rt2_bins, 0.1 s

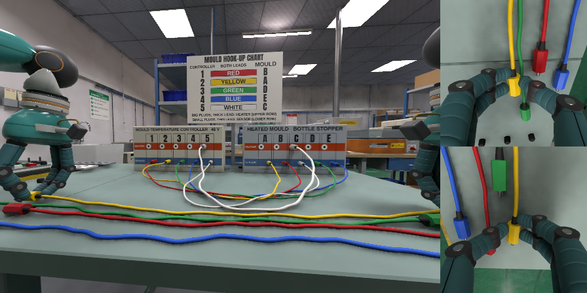R 412 -339 24, 0 -8 -100, 100 6 -1, 10, tips 0 -14 145, 12 12 146, -12 14 147. L 428 368 26, -10 9 -99, -99 7 10, 9, tips 0 14 145, 12 -11 146, -12 -12 147. Base. Camera 182 6 121, 100 6 -5, 6 -100 0

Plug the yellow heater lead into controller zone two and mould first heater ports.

0 129 128 133 128 128 128 255 128 128 128 128 128 128 128 128 128 129 128 132 128 128 128 255 128 128 128 128 128 128 128 128 128 128 128 128
